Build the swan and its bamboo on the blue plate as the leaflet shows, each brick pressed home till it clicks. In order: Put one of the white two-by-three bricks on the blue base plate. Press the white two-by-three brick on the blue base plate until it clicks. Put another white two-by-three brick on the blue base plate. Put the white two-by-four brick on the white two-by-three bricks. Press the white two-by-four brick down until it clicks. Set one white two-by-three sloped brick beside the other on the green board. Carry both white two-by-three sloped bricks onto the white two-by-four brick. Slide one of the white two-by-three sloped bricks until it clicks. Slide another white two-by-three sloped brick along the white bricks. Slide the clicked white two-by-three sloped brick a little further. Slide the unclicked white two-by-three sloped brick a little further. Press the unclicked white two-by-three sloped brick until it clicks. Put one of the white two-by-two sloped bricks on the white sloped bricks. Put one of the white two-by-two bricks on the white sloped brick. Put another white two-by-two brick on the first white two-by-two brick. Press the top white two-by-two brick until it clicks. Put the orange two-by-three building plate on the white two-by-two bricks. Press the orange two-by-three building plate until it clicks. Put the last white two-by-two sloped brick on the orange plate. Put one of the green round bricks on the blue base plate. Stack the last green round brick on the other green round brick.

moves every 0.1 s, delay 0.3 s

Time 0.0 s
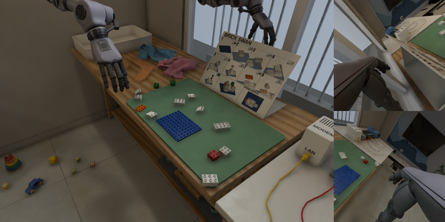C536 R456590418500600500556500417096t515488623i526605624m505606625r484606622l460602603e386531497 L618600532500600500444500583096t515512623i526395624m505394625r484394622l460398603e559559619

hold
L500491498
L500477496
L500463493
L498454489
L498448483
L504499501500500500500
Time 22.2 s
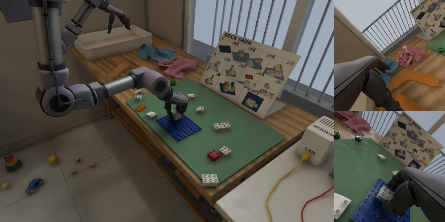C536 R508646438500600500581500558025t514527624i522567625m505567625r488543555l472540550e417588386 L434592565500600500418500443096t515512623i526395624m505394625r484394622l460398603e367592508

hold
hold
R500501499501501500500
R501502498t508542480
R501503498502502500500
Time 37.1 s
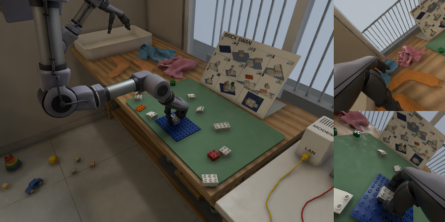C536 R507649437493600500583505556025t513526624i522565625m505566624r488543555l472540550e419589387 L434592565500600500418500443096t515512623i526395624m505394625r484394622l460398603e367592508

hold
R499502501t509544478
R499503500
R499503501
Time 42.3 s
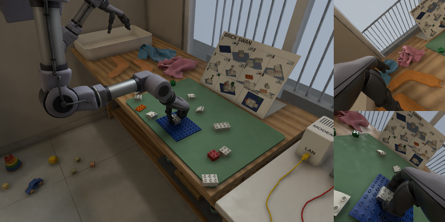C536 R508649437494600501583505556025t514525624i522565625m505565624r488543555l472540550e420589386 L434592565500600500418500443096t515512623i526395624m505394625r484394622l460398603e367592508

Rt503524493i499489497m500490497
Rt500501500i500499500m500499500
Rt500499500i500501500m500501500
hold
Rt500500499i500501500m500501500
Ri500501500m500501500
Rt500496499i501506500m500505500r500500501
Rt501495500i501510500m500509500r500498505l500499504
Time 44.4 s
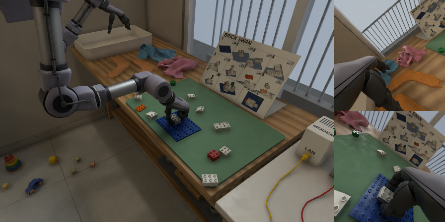C536 R508649437496600501583503556041t515518624i523574625m505574625r489540566l473538560e419589387 L434592565500600500418500443096t515512623i526395624m505394625r484394622l460398603e367592508

Rt501510499i500495500m500495499r500500497l500500497
Rt501512498i500494499m500493498
Rt501515498i500494499m500492498r500500497
Rt502526494i499489497m500486496r500500497l500500498
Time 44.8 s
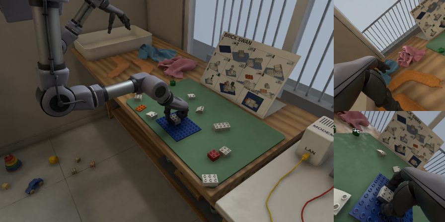C536 R508649437499600500583501556040t515519624i523573625m505575625r489540565l473538559e417589387 L434592565500600500418500443096t515512623i526395624m505394625r484394622l460398603e367592508

Rt504540486i499482495m500479493l500500498
Rt505544482i498479493m500477491r500500497l500500498
Ri498479494r500501497l500500498
Rt505544482l500501498
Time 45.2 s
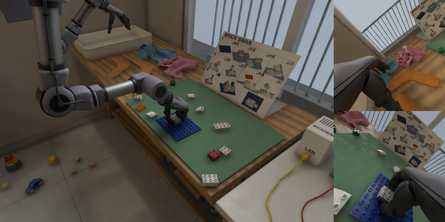C536 R508649437499600500583501556039t515519624i523571625m505575625r489540561l473538556e417589387 L434592565500600500418500443096t515512623i526395624m505394625r484394622l460398603e367592508

Rt505544482r500501498l500501498
Rr500501498l500501498
R498510497
R498511497
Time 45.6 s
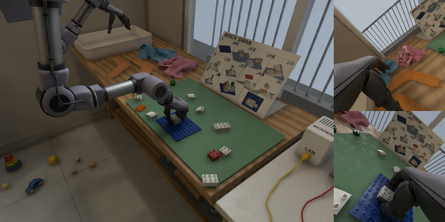C536 R508649437499600500583501556038t515520624i523571625m505575625r488541558l473539553e417589387 L434592565500600500418500443096t515512623i526395624m505394625r484394622l460398603e367592508

R497512497r500502499l500501499
hold
hold
hold
R497513497
hold
R497512497
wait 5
R498504498t504541484i499481494m500479492r500499501
R497507497t502526493i499489497m500486496r500498504l500499503
R497506497500502499500t501508499i500498500m500494499r500498507l500499505
R497503497t500501500i500502500m500498500r500500507l501498508
R497501497m500497499r500499506
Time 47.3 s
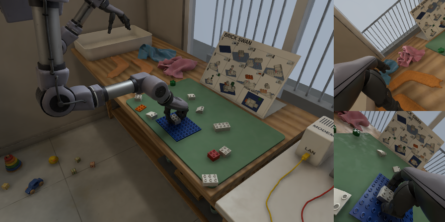C536 R508649437499600500583501556038t515520624i523571625m505575625r488543556l472540551e417589387 L434592565500600500418500443096t515512623i526395624m505394625r484394622l460398603e367592508

R498500497m500496499r500499504
R498500498m500494499
R499500499m500497499
Rt501506500i500498500m500496499l500500499
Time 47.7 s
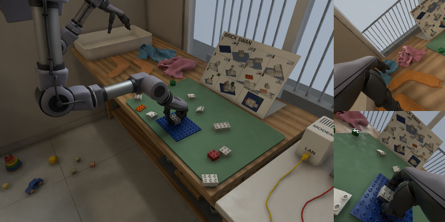C536 R507649437499600500583501555039t515521624i523573625m505576626r489541564l473538559e416589387 L434592565500600500418500443096t515512623i526395624m505394625r484394622l460398603e367592508

Rt501511498i500495499m500494498r500500497l500500497
Rt501514498i500494499m500493498
Rt501512498m500494498r500500497
Rt501511498i500495499r500500498l500500498
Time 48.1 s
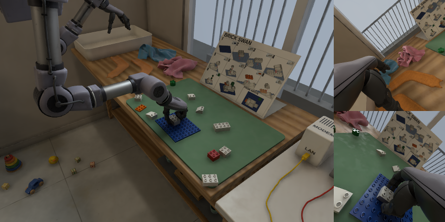C536 R507649436500600500584501555039t515520624i523573625m505575626r489540565l473538559e416588387 L434592565500600500418500443096t515512623i526395624m505394625r484394622l460398603e367592508

Rt501507499i500498500m500496499r500500499l500500499
Rt501500499i500502500m500500499r500500502l500500502
Rt500496500i500505500m500503500r500500504l500500504
Rt500495500i501505500
Rt500494500m500503500
Rm500501500
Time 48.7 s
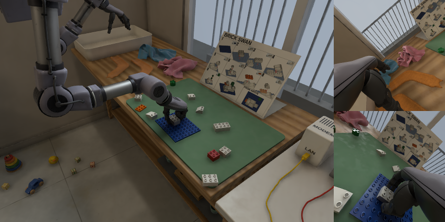C536 R507649436500600500584501555039t515520624i523574625m505576625r489540563l473537557e416588387 L434592565500600500418500443096t515512623i526395624m505394625r484394622l460398603e367592508

Rt501496500
Rt500499500
hold
Rt500500501
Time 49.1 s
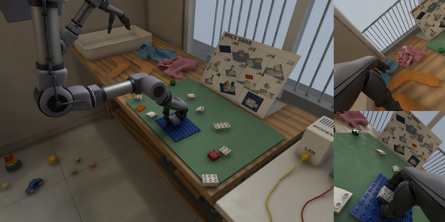C536 R507649436500600500584500555049t515515624i523578625m505578625r489540566l473538560e416588387 L434592565500600500418500443096t515512623i526395624m505394625r484394622l460398603e367592508

R500499500
R500498500
R500497500
R500497500t500501500
Rt500501499
hold
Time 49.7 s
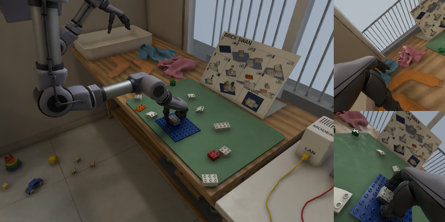C536 R507648436500600500584500555049t515515625i523578625m505578625r489540566l473538560e416588387 L434592565500600500418500443096t515512623i526395624m505394625r484394622l460398603e367592508

hold
Rt500504500i500497500m500496500
Rt500505500i500495500m500495500
R500501499m500495500
Rt500504500i500495500m500495500
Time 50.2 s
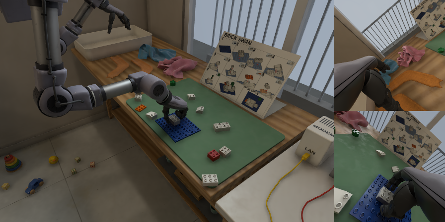C536 R507648436500600500584500555046t515516624i523578625m505578625r489540566l473538560e416588386 L434592565500600500418500443096t515512623i526395624m505394625r484394622l460398603e367592508

Rt500503500i500495500m500495500
Rt500503500i500495500m500495500
Rt500504500i500495500m500495500
Rt500504500i500495500m500495500
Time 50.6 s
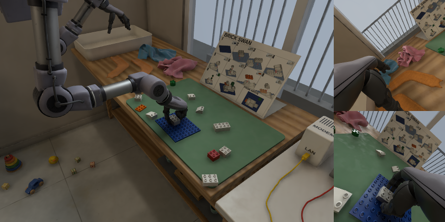C536 R507648436500600500584500555034t515521624i523571625m505571625r489540566l473538560e416588386 L434592565500600500418500443096t515512623i526395624m505394625r484394622l460398603e367592508

Rt500504500i500499500m500499500
R500500500t501515496i499493498m500492497r500500499l500500499
Rt503532489i499485495m500485493r500500497l500500497
Rt505543479i498477491m500478489
Rt505541480r500500497
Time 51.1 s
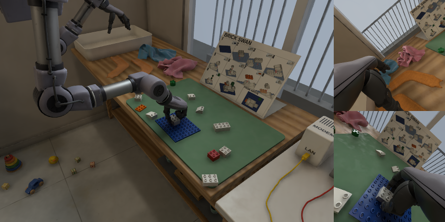C536 R507648436500600500584500555028t515524624i522568625m505567626r489540566l473538560e416588386 L434592565500600500418500443096t515512623i526395624m505394625r484394622l460398603e367592508

Rt506542480i498476491m500477489r500500497l500500498
Rl500500498
Rr500500497l500500498
Rr500501497l500500498
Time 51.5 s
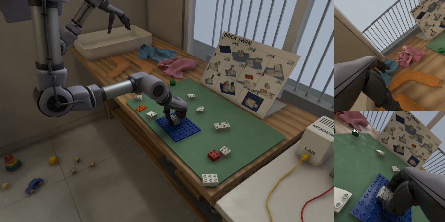C536 R507648436500600500584500555025t515527624i522567625m505567625r489540562l473538557e416588386 L434592565500600500418500443096t515512623i526395624m505394625r484394622l460398603e367592508

hold
Rr500501497l500501498
hold
hold
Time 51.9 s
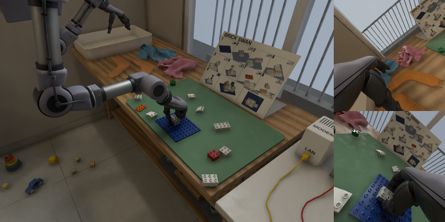C536 R507648436500600500584500555025t515526624i522566625m505566625r488541558l473538554e416588386 L434592565500600500418500443096t515512623i526395624m505394625r484394622l460398603e367592508

Rr500501499l500501498
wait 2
R500501500
R500504500
R500507500
R500509500
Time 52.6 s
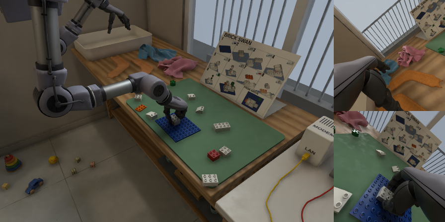C536 R507648436500600500584500555025t515526624i522566625m505566625r488543556l472539551e416588386 L434592565500600500418500443096t515512623i526395624m505394625r484394622l460398603e367592508

R499510500
R499511500
hold
R498512499
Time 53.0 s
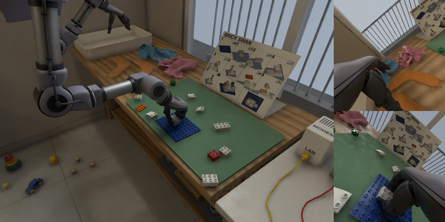C536 R507649436500600500584500555025t515525624i522565625m505565624r488543556l472539551e416588387 L434592565500600500418500443096t515512623i526395624m505394625r484394622l460398603e367592508

R498511499
hold
hold
hold
R498512499
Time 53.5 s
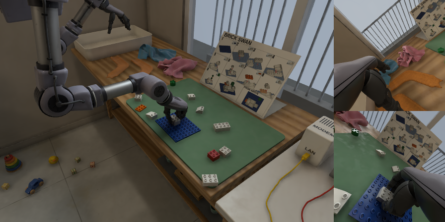C536 R508649436500600500584501555025t515524624i522564625m505564624r488543556l472539551e416588387 L434592565500600500418500443096t515512623i526395624m505394625r484394622l460398603e367592508

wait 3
R499503500t502524493i499489497m500489496
R498505499t500501500i500499500m500499500
R498505499t500499500i500501500m500500499
R498502499m500501500
R498497499t500500499i500501500
R499492499t500499500m500501500
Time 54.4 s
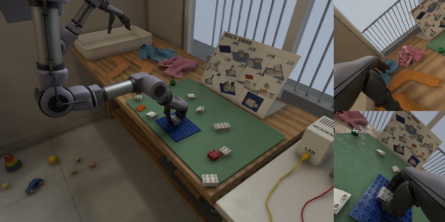C536 R508649437500600500584500555028t515522624i522566625m505565625r488543556l472539551e416589387 L434592565500600500418500443096t515512623i526395624m505394625r484394622l460398603e367592508

R500488500500500499500t500496500i500504500m500504500
R500487501t501493500i501509500m500510500r500498505l500499504
R499492501t501495500m500508500r500499505l501498505
R500497500t500498500m500505500r500500506l501498505
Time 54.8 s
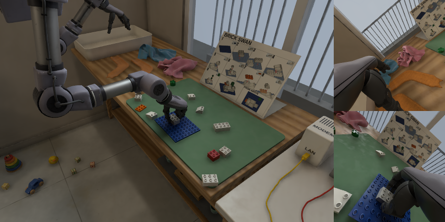C536 R507646436500600500584500555032t514521624i522567625m505567625r488543556l472539551e416588386 L434592565500600500418500443096t515512623i526395624m505394625r484394622l460398603e367592508

Rt500501500r500499506l500499505
hold
Rt500502500
Rr500500501
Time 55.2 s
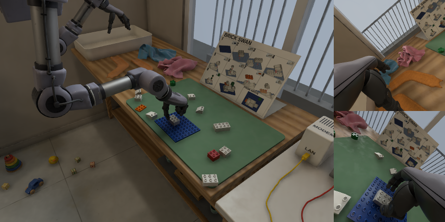C536 R507643436500600499584500555044t515516624i523576625m505575625r489541562l473537557e416588386 L434592565500600500418500443096t515512623i526395624m505394625r484394622l460398603e367592508

Ri500499500m500499500r500500501
Rt500505500i500496500m500496500l500500501
R499499499
Ri500496500m500496500
R499499499t500503500i500496500m500496500
Rt500503500i500496500m500496500
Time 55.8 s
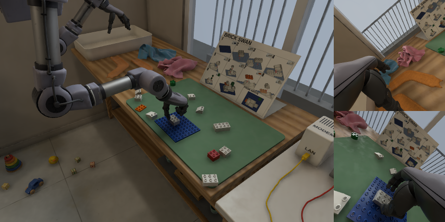C536 R507643436500600500584500555038t515520624i523573625m505573625r489540566l473537559e416588385 L434592565500600500418500443096t515512623i526395624m505394625r484394622l460398603e367592508

Ri500496500m500496500
Rt500503500i500496500m500496500
Rt500503500i500496500m500496500
Rt500503500i500496500m500496500
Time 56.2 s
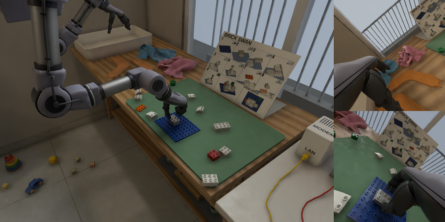C536 R507643436500600500584500555029t515524624i522569625m505568625r489540566l473537560e415588385 L434592565500600500418500443096t515512623i526395624m505394625r484394622l460398603e367592508

Rt500503500i500496500m500496500
Rt500503500i500496500m500496500
Rt500503500i500496500m500496500
Rt500504500i500496500m500496500
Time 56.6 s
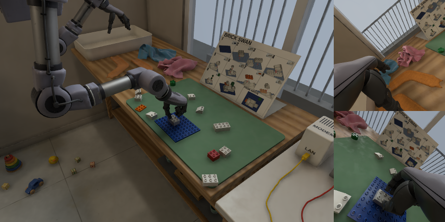C536 R507643436500600499584500555022t515527624i522564625m505563625r489540566l473537560e415588385 L434592565500600500418500443096t515512623i526395624m505394625r484394622l460398603e367592508

Rt500504500i500496500m500496500
Rt500504500i500496500m500496500
Rt500504500i500496500m500496500
Rt500504500i500496500m500496500
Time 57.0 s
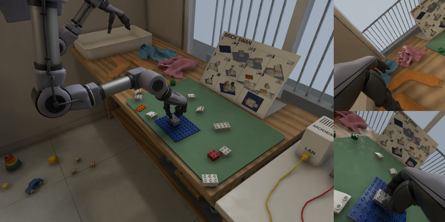C536 R507643436500600499584500555013t515531624i522559625m505559625r489540566l473537560e415588385 L434592565500600500418500443096t515512623i526395624m505394625r484394622l460398603e367592508

Rt500504500i500496500m500496500
R500502500t500504500i500496500m500496500
R500505500t500504500i500497500
R500507500t500504500
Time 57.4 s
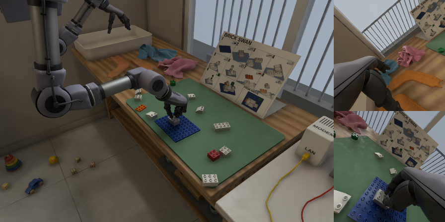C536 R507643436500600499584500555003t515536624i521554625m505554625r489540566l473537560e415588385 L434592565500600500418500443096t515512623i526395624m505394625r484394622l460398603e367592508

R499509500t500504500
R499511500t499505500
R499514499t500509497i500496498m500497498r500500499l500500499
R498516499t502524490i499488495m500490495r500500497l500500498
